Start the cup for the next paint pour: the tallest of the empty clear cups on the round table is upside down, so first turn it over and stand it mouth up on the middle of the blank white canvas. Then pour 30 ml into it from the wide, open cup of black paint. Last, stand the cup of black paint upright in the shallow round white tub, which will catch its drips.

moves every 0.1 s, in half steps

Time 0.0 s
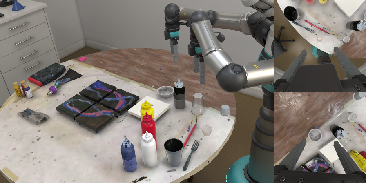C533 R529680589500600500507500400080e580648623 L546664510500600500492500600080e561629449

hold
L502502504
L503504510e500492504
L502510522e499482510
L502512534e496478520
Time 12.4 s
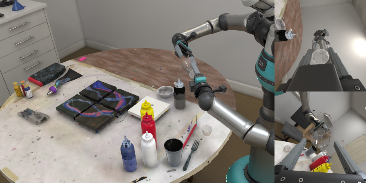C533 R541667552507500400430429495080e601657631 L543667533492500600500400500048e594679426

R503500474
R502500466
R502500462
R502498464
R501498472
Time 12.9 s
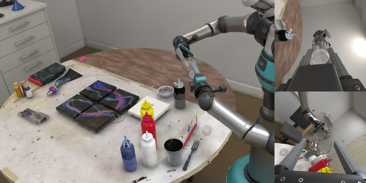C533 R542667543507500400430429494080e599660630 L543667533492500600500400500048e594679426

R500500480
R499500490
hold
hold
R500500500498500500496
hold
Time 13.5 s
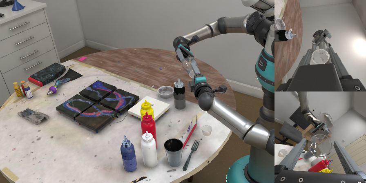C533 R542667541507500400429429495080e598661629 L543667533492500600500400500048e594679426

hold
R500500502500500500496
hold
R500500500500500500496
hold
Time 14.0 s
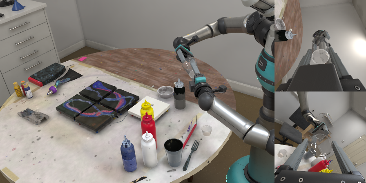C533 R542667541507500400429429495068e599661629 L543667533492500600500400500048e594679426

R500500500500500500496
hold
R500500500500500500496
hold
hold
R500500500500500500496
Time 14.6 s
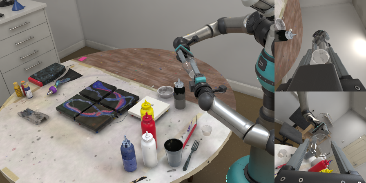C533 R542667541507500400429429495062e599661629 L543667533492500600500400500048e594679426

hold
L500500500500500500506
hold
hold
R500500500500500500506
hold
hold
L500500500500500500525
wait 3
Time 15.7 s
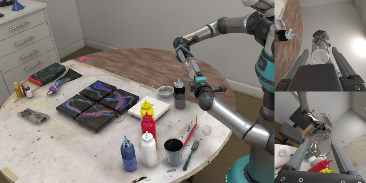C533 R542667541507500400429429495062e599661629 L543667533492500600500400500072e594679426

hold
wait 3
L501500492
L502500484
L503500470
L502500458
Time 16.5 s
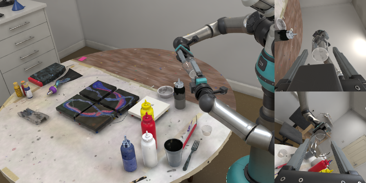C533 R542667541507500400429429495062e599661629 L543667530492500600500400500072e596679424

L504500444e529484471
L507500436
R500500500502500500500 L507500428498500500500
L508498422496498498500
R498500502504500498500 L510498419494494497500
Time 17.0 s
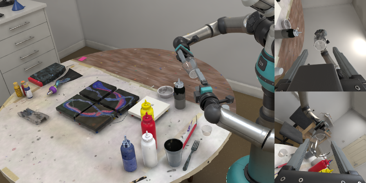C533 R542667541507500400429429494062e599661629 L545667512491501600499400501072e606674415

R496500502506500497500 L513500417492490497500
R492502501508500497500 L515498415490486497500e568462465
R490502501510500497500 L517496417486484497500e573464471
R492502501510502497500 L517496435486484495500e563460476
R494502503508502497500 L515496453488486495500e548450479
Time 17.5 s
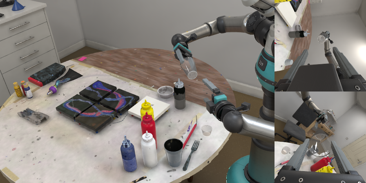C533 R540668542507508401427432489062e597659629 L549666490479512597495401511072e624662406

R494502501508500497500 L512498461490488497500e542448482
R494500501508500499500 L512496463490488497500e539456488
R494502501508500497500 L513496467490488497500e543480496
R494502503510502497500 L515496469488488497500e544508505
R492502503510502497500 L514496465486486497500e545526511
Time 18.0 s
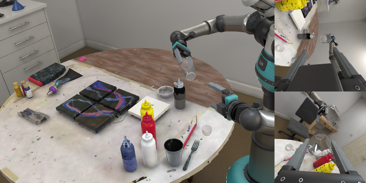C533 R538668542507516402426435484062e596658629 L552665481468522592490403520072e635655404

R490502503515502495500 L514496461486482495500e547530515
R485502505519502494500 L516494459484480494500
R481502508521502492500 L516496461483480494500
R479504508523502492500 L513496467484480494500
R477504508525504493500 L510498477488486495500
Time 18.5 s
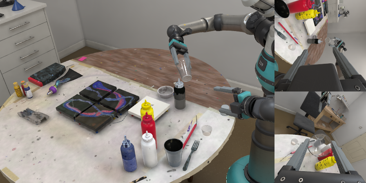C533 R534669544507532406422443475062e591655628 L556664471454537581481407532072e647661408

R477506508527504493500 L507498487492492497500
R475506509527504493500 L505500494496496500500
R473506511529506491500 L500500498498498500500
R473506511529506491500
R471506511529506493500
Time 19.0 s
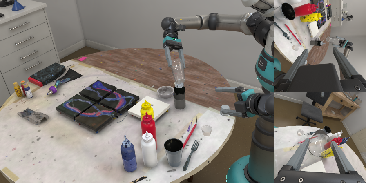C533 R527670547506555417416457466062e583652624 L557664469451541577478409535072e649661408

R471506511531508493500
R469504511531508493500
R469506511529508493500
R469506511529508495500
R467506511531510495500
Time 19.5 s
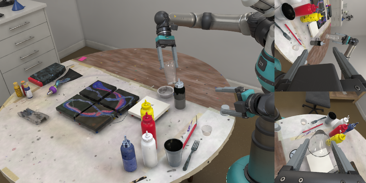C533 R519672550505575434412473462062e573648618 L557664469451541577478409535072e649661408

R465506510531510495500
R463508510530510497500 L500500500
R463510510532512497500
R461514512532514497500
R459518512532514497500
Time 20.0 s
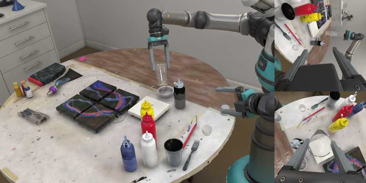C533 R509674553503591458407487466062e563642608 L557664469451541577478409535072e649661408

R459522512532516497500
R459524512532516499500
R463526510530514499500
R467526509526512501500
R471526507522510500500
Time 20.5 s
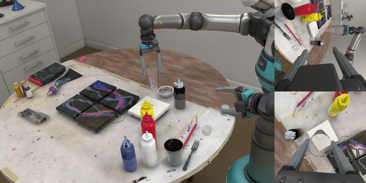C533 R498681556501599485403497477062e556638595 L557664469451541577478409535072e649661408

R475526505518508500500
R479526504514506501500
R484528502510506501500
R490532501506504501500
R492536499504502500500
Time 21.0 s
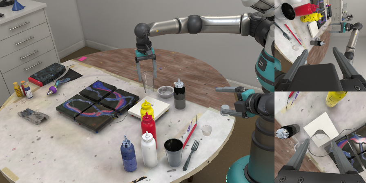C533 R493689557500600497402500483062e553639588 L557664469451541577478409535072e649661408

R494540499504502500500
R494542499504502500500
R496540500
R498538500
R500532500
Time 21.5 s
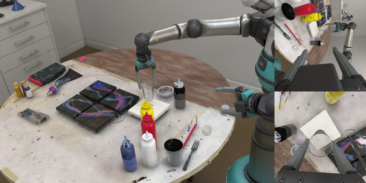C533 R492699556500600499401500484062e553644586 L557664469451541577478409535072e649661408

R498524500502500500500
R498516500
R500510500
R500506500
hold
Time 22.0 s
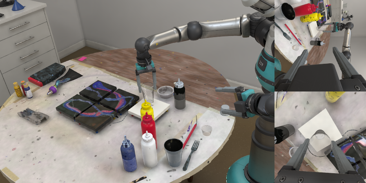C533 R492704557500600500401500484062e553645586 L557664469451541577478409535072e649661408

hold
R500500500
R500502500
R500506500
R500512500
R500518500
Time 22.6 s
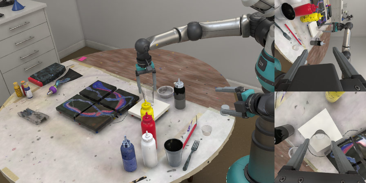C533 R492705556500600500401500484062e553646586 L557664469451541577478409535072e649661408

R500522500
R500522502
R500518500
R500516500
R500512500
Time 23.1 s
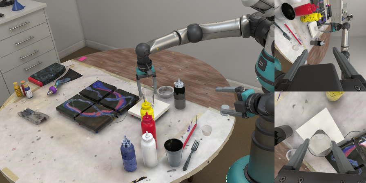C533 R492710557500600500401500484062e553649585 L557664469451541577478409535072e649661408

R500508500
R500504500
hold
hold
R500500500500500500518
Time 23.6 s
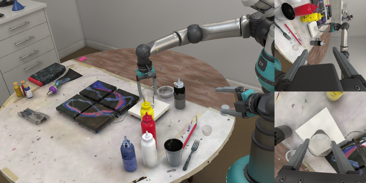C533 R492711557500600500401500484062e553649585 L557664469451541577478409534072e649661408

hold
hold
hold
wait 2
R500498500
R500494500
